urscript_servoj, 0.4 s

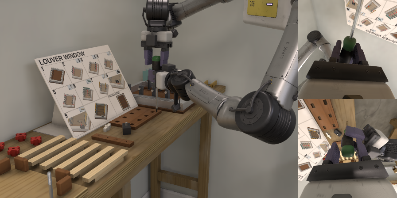R joints 57 42 -73 128 67 -97 24, 384 -142 248, 3 5 -100, -83 56 0, 48. L joints 24 18 -71 105 -26 -9 55, 382 -144 202, 42 -91 0, 91 42 0, 33. Torso joints 592. Base. Camera 527 1003 453, -10 -95 -28, -99 10 0
servoj([1.0021, 0.7342, -1.2696, 2.2326, 1.1614, -1.6918, 0.4158]) # right
rq_move(126) # right
servoj([0.4180, 0.3094, -1.2433, 1.8265, -0.4602, -0.1517, 0.9515]) # left
rq_move(165) # left
set_torso([0.592])
set_base([0.000, 0.000, 0.0000])

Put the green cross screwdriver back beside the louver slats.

servoj([0.9371, 0.8318, -1.2107, 2.3077, 1.0920, -1.4823, 0.3138]) # right
rq_move(188) # left
